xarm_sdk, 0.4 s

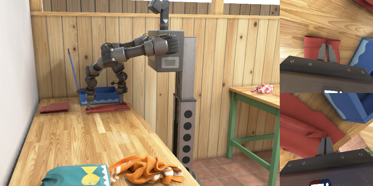R 342 -167 37, 2 -9 -100, -41 -91 8, 4. L 591 -46 35, 13 -23 -96, 11 -96 25, 8. Base. Camera 471 1813 590, -13 -96 -24, -99 14 0
right.set_servo_cartesian([341.9, -167.4, 37.2, 175.4, -3.1, -23.9])
right.set_gripper_position(28)
left.set_servo_cartesian([591.3, -45.9, 35.2, 165.5, -5.7, 7.8])
left.set_gripper_position(62)
base.move(0.0, 0.0, 0.0)

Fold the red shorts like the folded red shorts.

right.set_servo_cartesian([340.5, -156.6, 32.1, 176.2, -2.6, -26.1])
right.set_gripper_position(9)
left.set_servo_cartesian([591.2, -37.6, 30.4, 167.7, -6.9, 7.6])
left.set_gripper_position(33)
